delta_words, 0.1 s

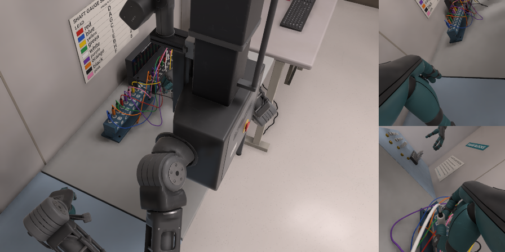R -67 1012 1057, -52 84 -16, -51 -45 -73, 2, tips 18 34 106, 19 57 108, 6 44 62, -10 44 55. L -304 920 446, 0 100 0, 24 0 -97, 96, tips 15 12 123, 21 -106 124, 4 -106 125, -13 -107 122. Base. Camera 1148, 3 76 65, 100 -3 0

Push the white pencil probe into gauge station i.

R left 8 up 14 away 10 tipnear 6 cw 6 tipright 4 close 2t500507496i501492495m500500500r500500500 L right 0 B500500500
